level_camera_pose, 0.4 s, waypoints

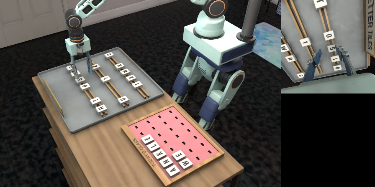R -288 880 1166, 1 100 0, -86 0 -52, 58. Base. Camera 957, -1 66 75, 100 1 0
R428720542501600500414500448058 B500500500

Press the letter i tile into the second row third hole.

R416722554500600500414500448058 B499500500
